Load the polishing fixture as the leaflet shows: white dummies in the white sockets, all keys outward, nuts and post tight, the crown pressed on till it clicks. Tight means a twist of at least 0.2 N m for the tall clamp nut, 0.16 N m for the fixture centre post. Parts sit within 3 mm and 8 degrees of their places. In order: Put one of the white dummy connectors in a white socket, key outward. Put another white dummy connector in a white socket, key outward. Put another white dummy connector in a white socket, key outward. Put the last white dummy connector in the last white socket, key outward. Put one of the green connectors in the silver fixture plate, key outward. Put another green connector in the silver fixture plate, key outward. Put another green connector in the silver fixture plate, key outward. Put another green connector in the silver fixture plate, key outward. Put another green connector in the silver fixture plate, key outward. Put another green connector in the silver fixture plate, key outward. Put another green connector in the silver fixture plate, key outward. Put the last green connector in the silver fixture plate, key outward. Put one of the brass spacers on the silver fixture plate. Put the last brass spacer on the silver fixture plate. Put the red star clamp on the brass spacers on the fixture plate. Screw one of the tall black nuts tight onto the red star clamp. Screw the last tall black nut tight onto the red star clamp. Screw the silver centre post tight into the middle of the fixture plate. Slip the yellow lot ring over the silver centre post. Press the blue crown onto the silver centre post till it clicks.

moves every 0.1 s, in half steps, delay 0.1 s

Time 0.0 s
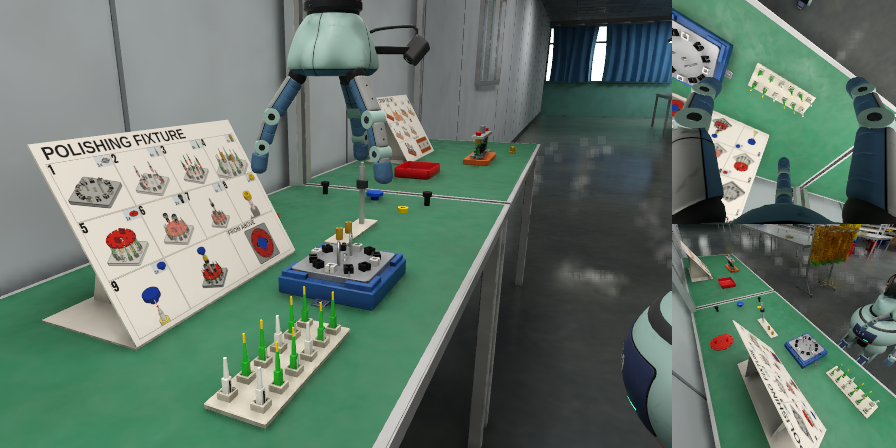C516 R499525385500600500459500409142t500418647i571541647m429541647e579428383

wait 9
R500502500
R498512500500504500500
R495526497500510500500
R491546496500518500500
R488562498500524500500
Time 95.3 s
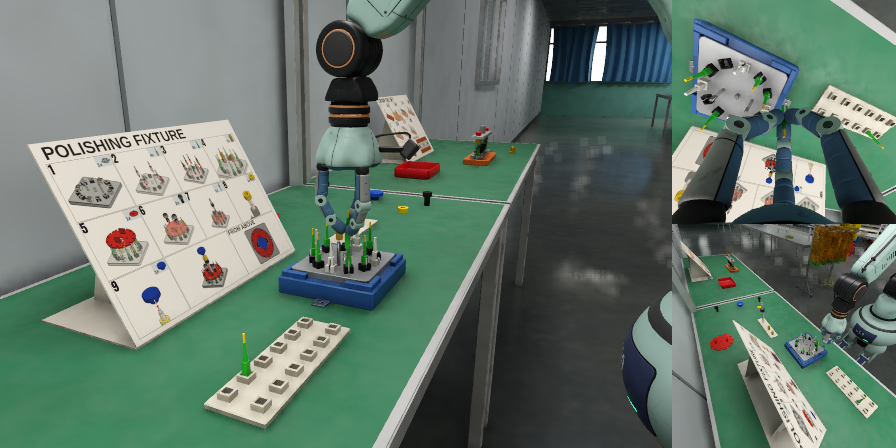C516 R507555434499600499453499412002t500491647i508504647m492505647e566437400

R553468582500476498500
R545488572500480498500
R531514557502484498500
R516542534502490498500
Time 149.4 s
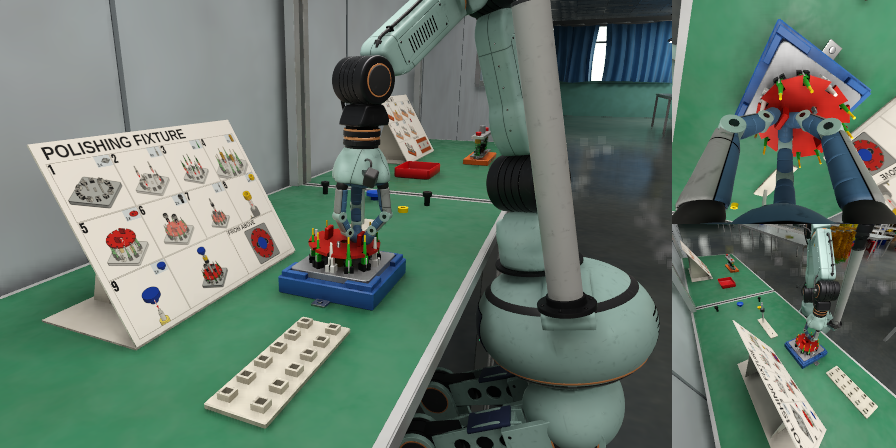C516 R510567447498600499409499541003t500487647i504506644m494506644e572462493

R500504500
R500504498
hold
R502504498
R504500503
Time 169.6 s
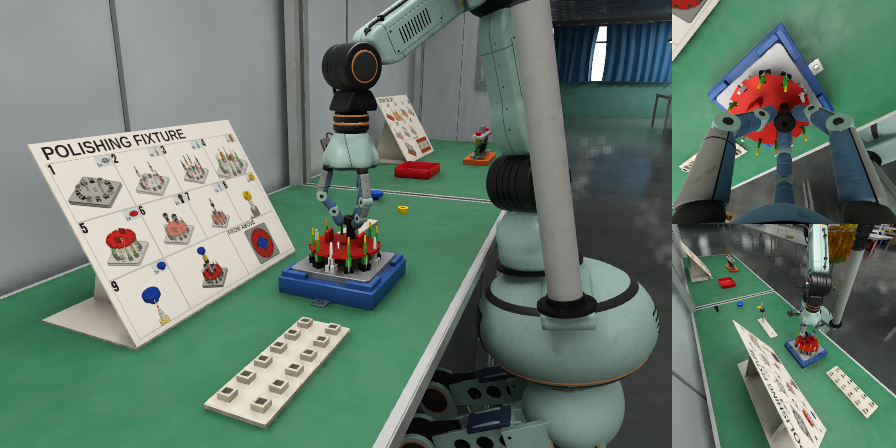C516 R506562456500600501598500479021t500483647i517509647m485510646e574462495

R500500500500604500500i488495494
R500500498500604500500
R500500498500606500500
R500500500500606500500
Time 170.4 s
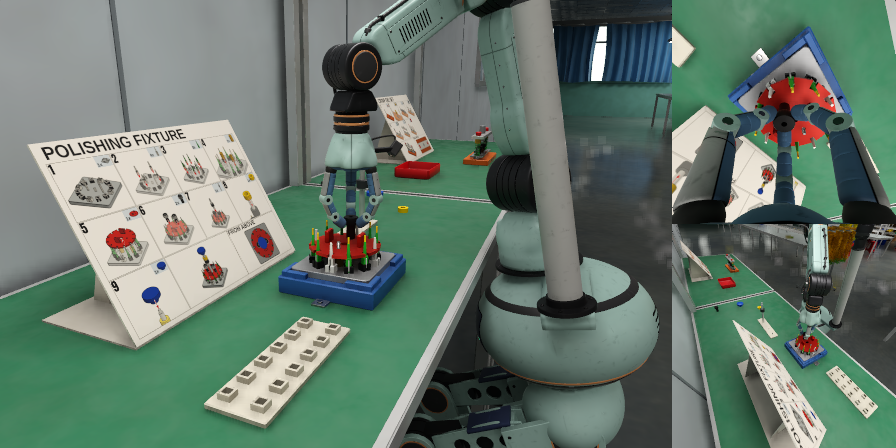C516 R506562456500600500477500403021t500482647i516508646m484509646e574462495

R498500500500606500500
R498500500500606500500
R498500500500604500500
R498498500500604502500
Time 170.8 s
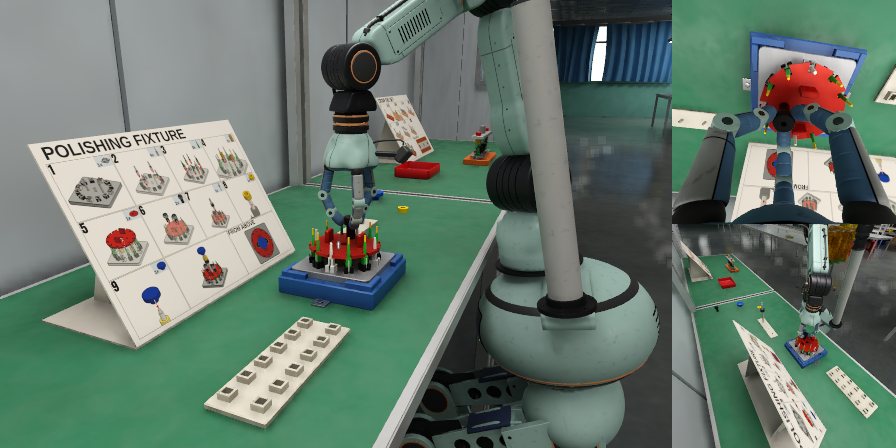C516 R506562455500600501414501449020t500482647i516508646m484509646e573462494

R498498500500606502500
R498498500500606500500
R498498500500604500500i490497496
R498500500500604502500
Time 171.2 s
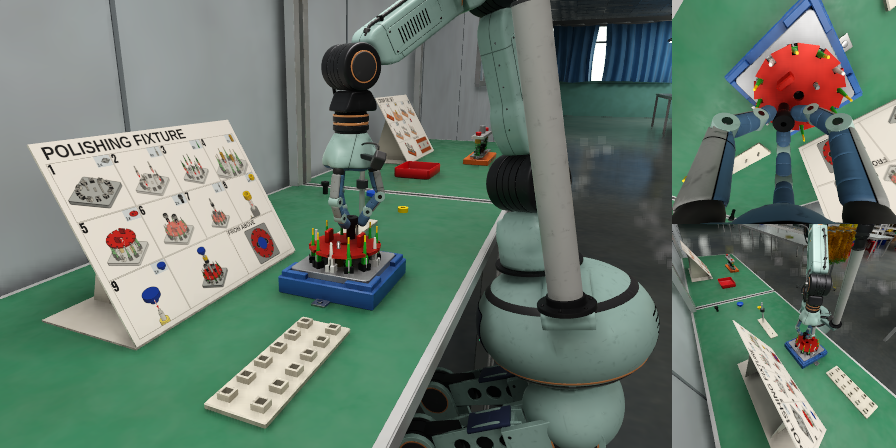C516 R506562455501600501403500525020t500482647i515508646m484509646e573462494

R498500500500606502500
R498498500500606500500
R498498500502604500500
R498500498502606500500
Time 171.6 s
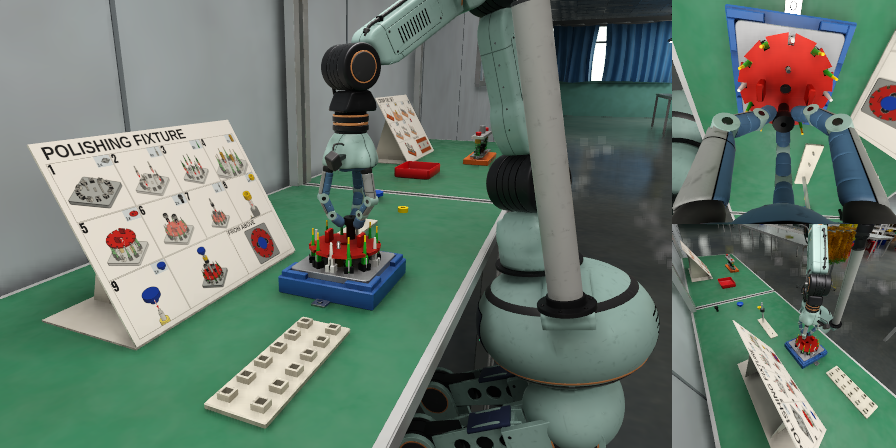C516 R506562455501600501451500587021t500482647i515509646m483509647e573462494

R498500498500606502500i492495495
R500498500500606502500
R500498500500606500500
R498498500500606500500
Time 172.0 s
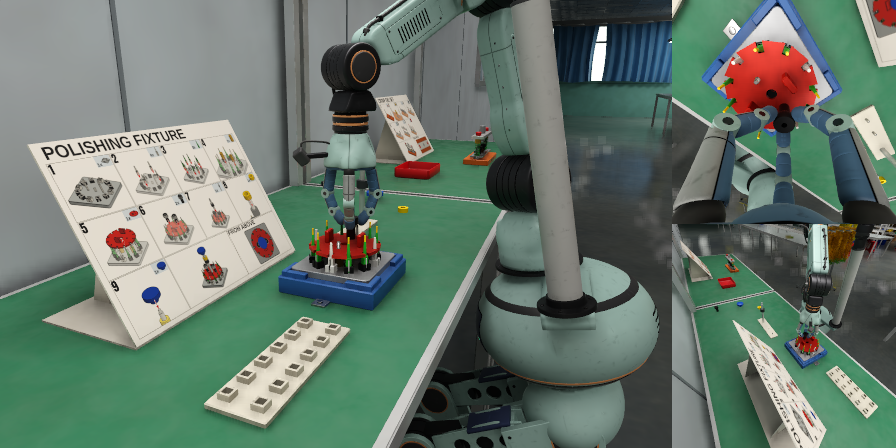C516 R506562455501600501528499596021t500483646i515510646m483509647e573462494

R500498500502598500500
R500498498502560502500
hold
R500498500500502500500
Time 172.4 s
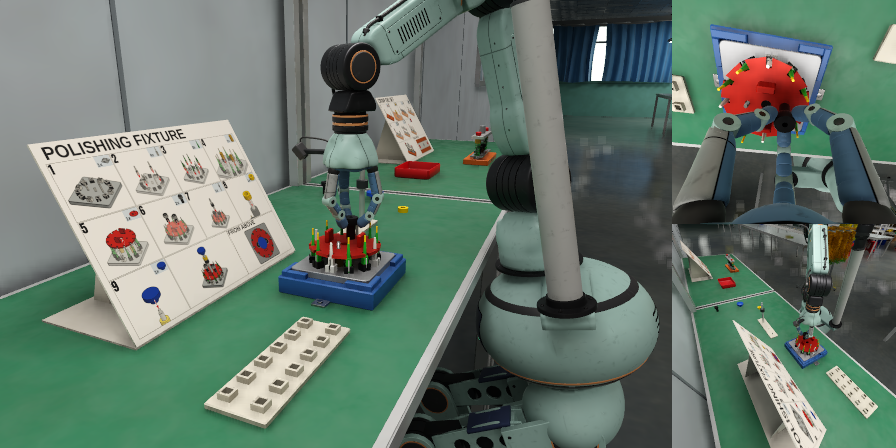C516 R506562455500600501576499565021t500483646i516510646m484510647e574462495

hold
Rt500506497i492496496m508493495
R500500500t500502499i497498499m503498499
R500502500500492500500t500499500i501501500m499501500
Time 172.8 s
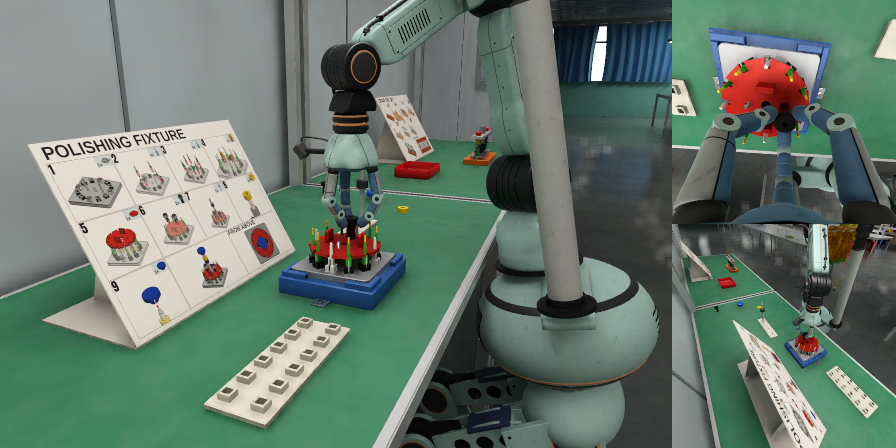C516 R506562455501600501576499566021t500483646i516510646m483510647e573462494

R500500500500456500500t500497500i503502500m497502500
R500500500500416500500t500495500i504502500m496502500
R500500500500398500500
R500500500500394498500t500497500
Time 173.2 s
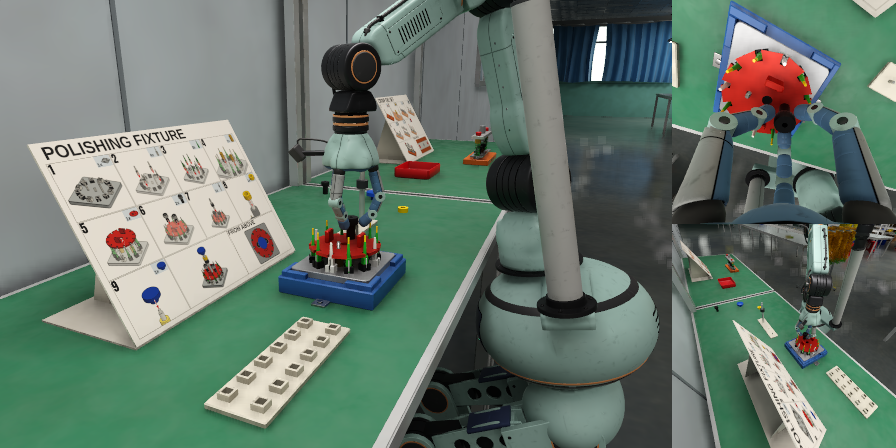C516 R506562455500600501532499595030t500478646i520512647m480512647e574462495

R500500500500394498500
R500500500498392500500t500499500
R500500500498394500500
R500500500500396500500
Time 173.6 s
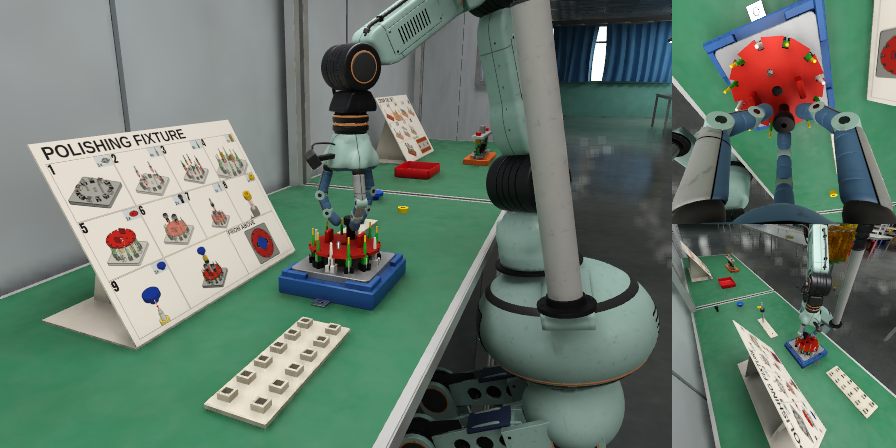C516 R506562455500600501454499589032t500477646i521512647m479512647e574462495

R500500500500394498500
R500500500500394498500
R500500500500392500500
R500500500500394500500
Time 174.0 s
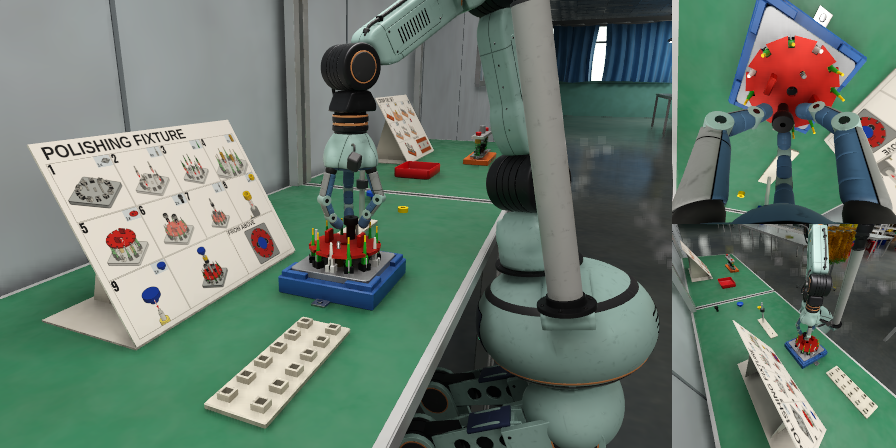C516 R506562455500600501404500528032t500476647i521512647m479512647e574462494

R500500500500394500500
R498500500500392498500
R498500500500394498500
R500500500500394498500
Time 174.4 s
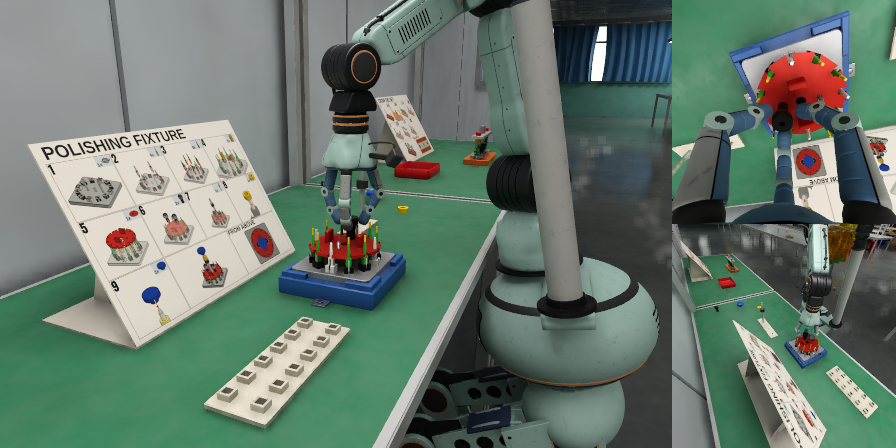C516 R506562455500600501414500450032t500476647i521512647m479512647e573462494

R502500502500394500500
R502500502498394500500
R500500500500394498500
R500500500500394500500
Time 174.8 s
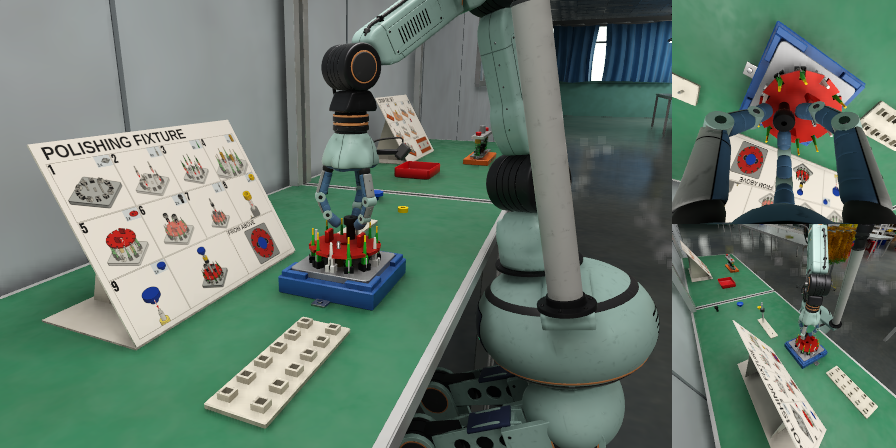C516 R506562456500600500476500403032t500476647i521512647m479512647e574462494

R500500500500394500500
R500500500500394500500
R500500498500396498500
R500500500500394498500
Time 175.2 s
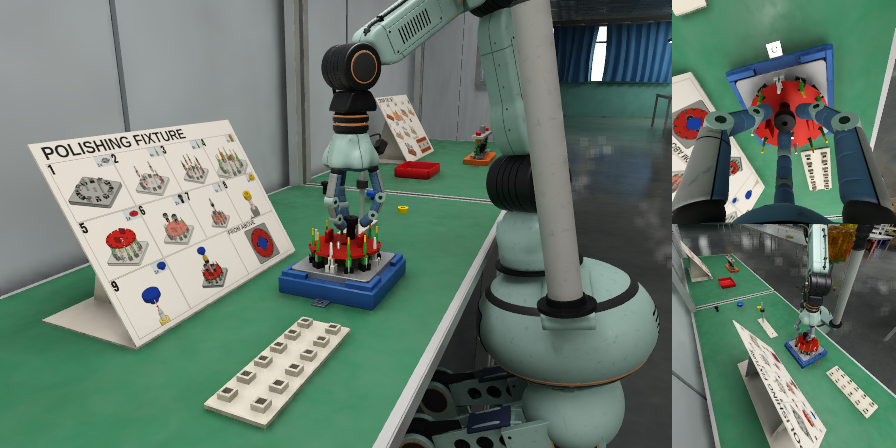C516 R506562455500600500553500415032t500476647i521512647m479512647e573462494

R500500500500394500500
R500500500500394500500t500505500i496497500m505497500
R500500500500394500500
R500500500498402500500t500505500i496497500m505497500
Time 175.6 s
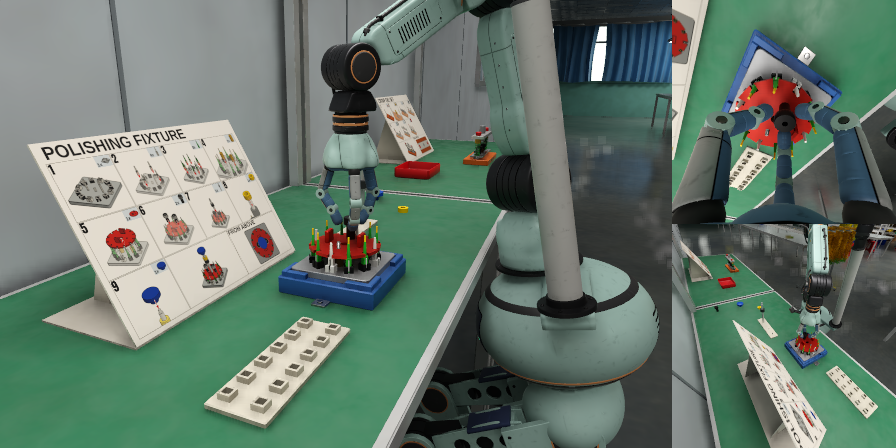C516 R506562455500600501598500480026t500480647i519511647m482511647e573462494

R500500500498438500500t500505500i499500500m505497500
R500500500500480500500t500505500m501499499
Rt500502499i495497498m505498498
Rt500505497i491494496m509495495
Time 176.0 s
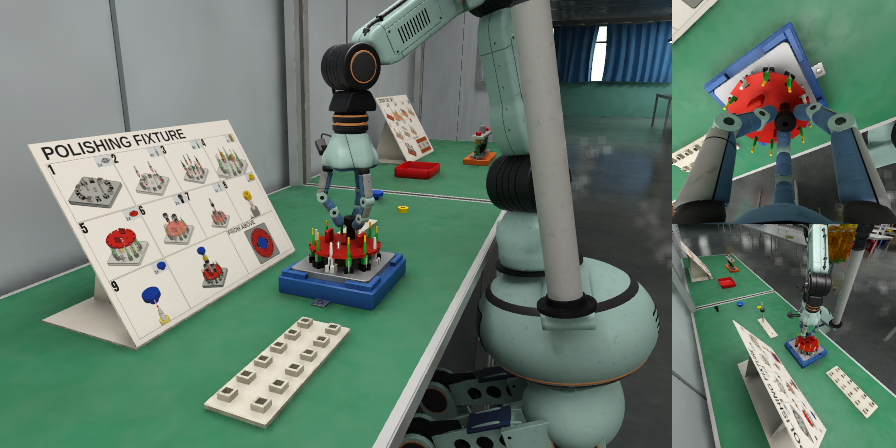C516 R506562455500600500600499507023t500483647i518511647m483509647e574462495

R500500500500506500500t500508495i487492493m514493493
R500500500500544500500i488493494
R500498500500584500500t500506497i490494495m511495495
R500498500500602500500t500505498i491496496m509496496
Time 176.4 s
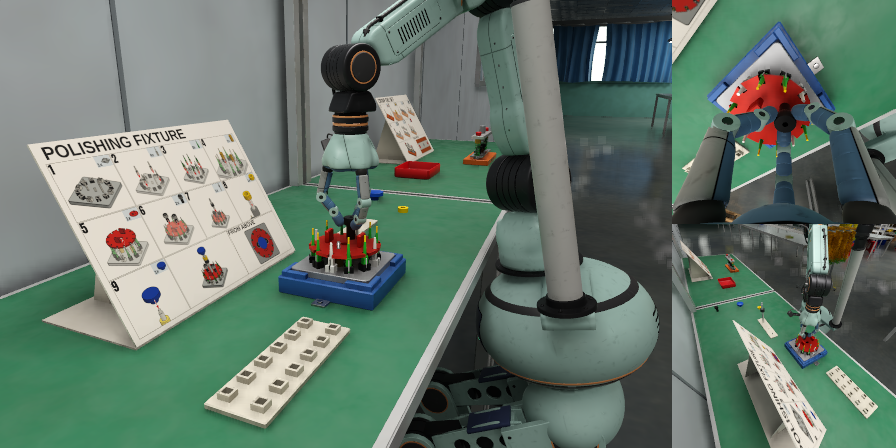C516 R506562455501600500597499474020t500483646i517508646m484509647e574462494

R500498500500604500500t500506497i489496495m510495495
R500498500502604500500t500507497i488496495m510494495
R500500500502606500500t500508496i487496494m511493494
R500500498500606502500
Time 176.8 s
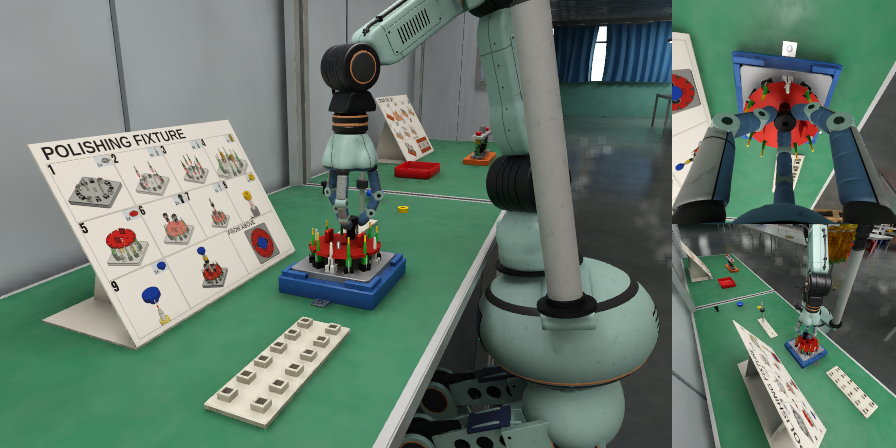C516 R506562456500600501549500413020t500483646i517508646m485509646e573462494

R500498498500604502500
R500498498500604500500i487497495m510494495
R498500498500606500500
R498498498500606500500
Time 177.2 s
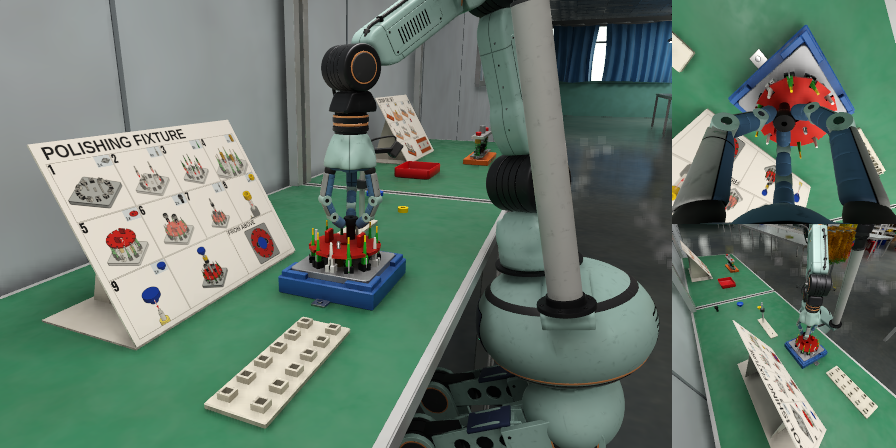C516 R506562456500600501472501404020t500482646i517508646m484508646e573462494

R498498498500604500500
R498498498500604502500
R500498498500604502500
R498498498500604500500
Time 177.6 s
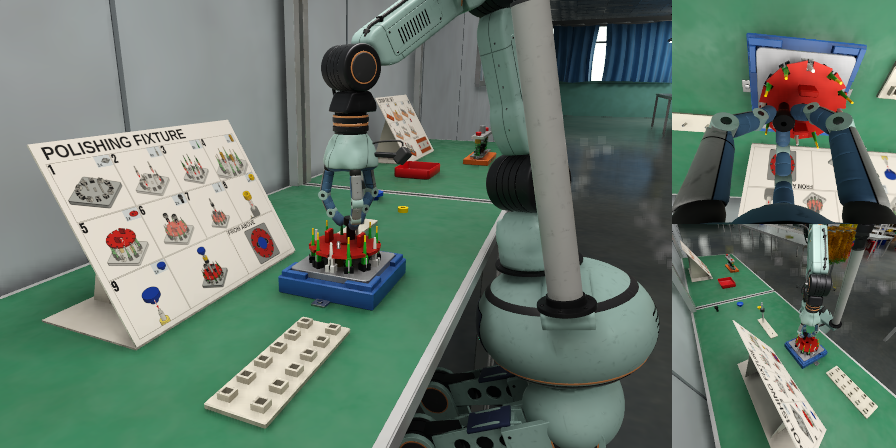C516 R506562455500600501412500453021t500482646i516508646m484508647e574462495

R498498498500604500500
R498498498500606502500
R498498498500606502500
R498498498500606500500
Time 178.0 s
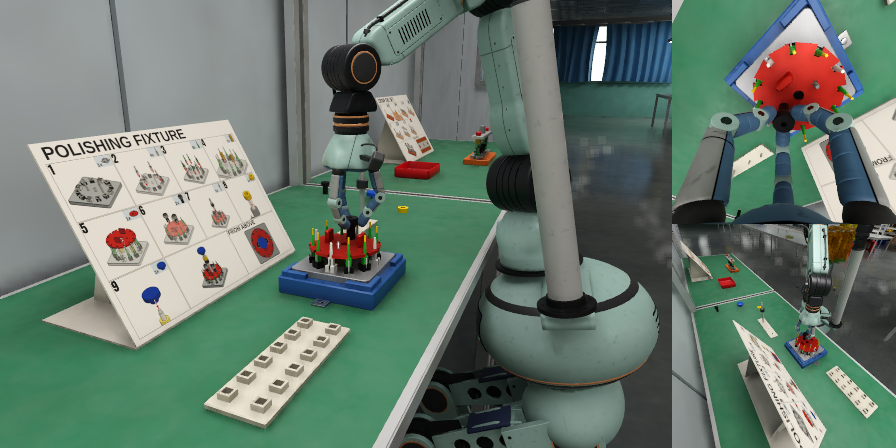C516 R506562455500600501405500530021t500482646i516508646m483508647e574462495

R498498498500606500500i489497495m513495494
R498498498500604502500
R498498500500604502500
R498498500500604500500
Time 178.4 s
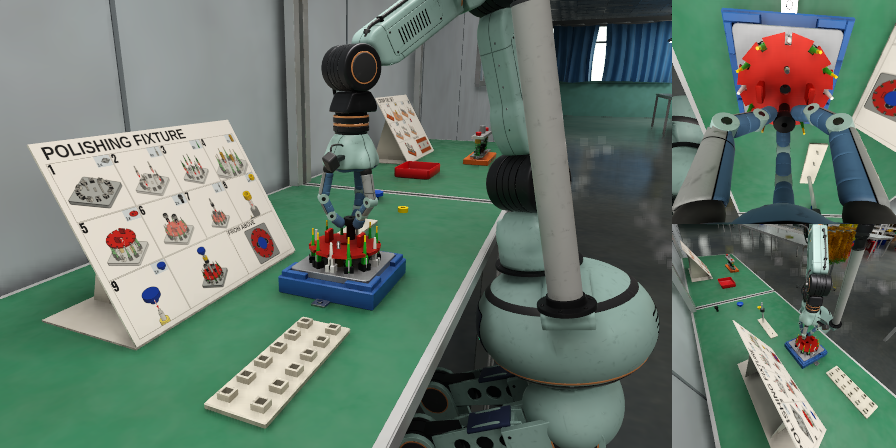C516 R506562455500600501455500590020t500483646i516509646m483509647e574462495

R498498500500604500500
R498498500502606502500
R498498500502606502500
R498498500500606500500
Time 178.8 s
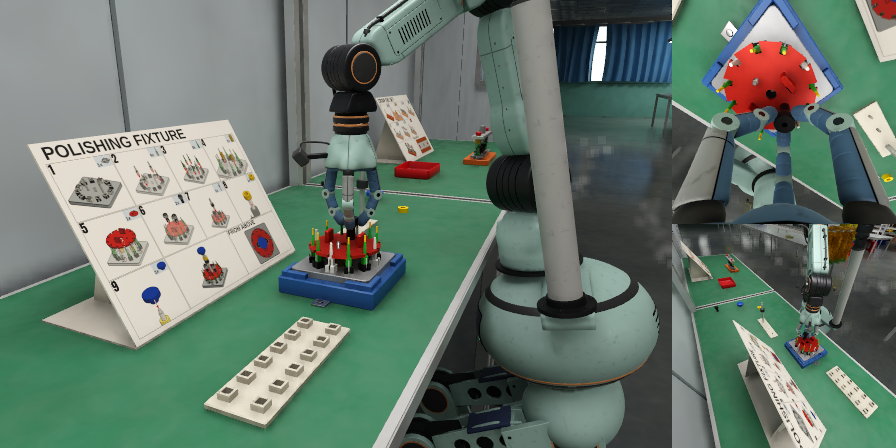C516 R506562455500600501533499595020t500483646i516509646m484509647e574462494

R498498500500598500500
R500498500500562500500
hold
hold
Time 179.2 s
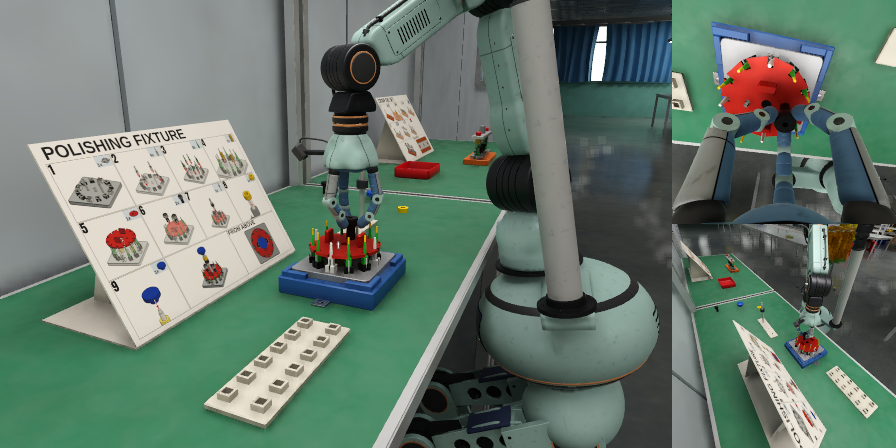C516 R506562455501600500572499569020t500483645i516509646m484510647e573462494

hold
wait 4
Rt500503499i494498498m506496497
R500498500500492500500t500501500i499500500m501500500
R500498500500456500500t500498500i502501500m498501500
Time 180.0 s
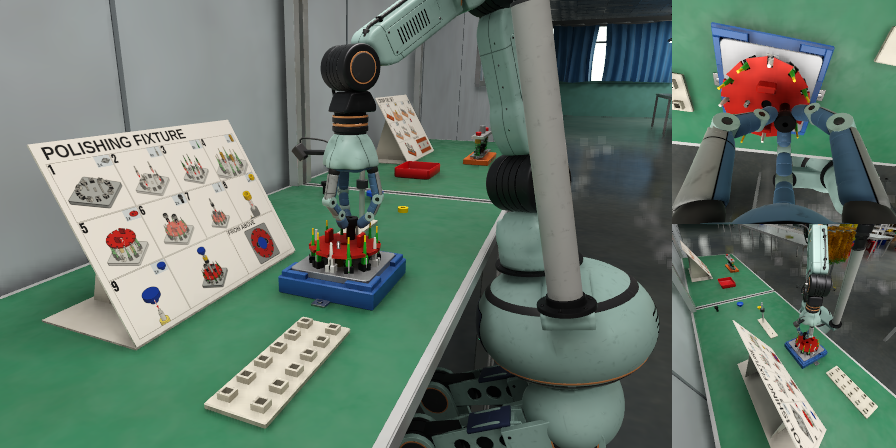C516 R506562455501600500570499571022t500483646i517509647m483510647e573462494

R500500500500418500500t500496500i504502500m497502500
R500500500500400500500
R500500500500394500500
R500500500500394500500t500498500m498501500
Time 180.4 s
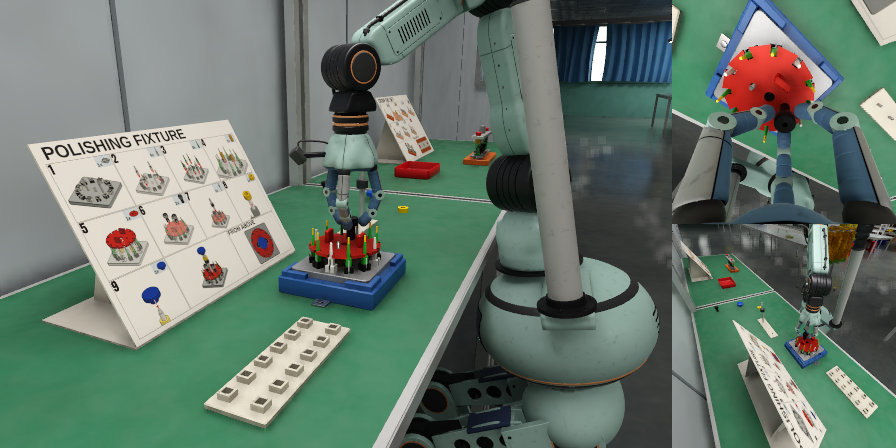C516 R506562455500600501508499600029t500479646i520511647m480511647e573462494

R500500500500396500500
R500500500500396498500t500498501
R500500500500396498500
R500500500498394500500
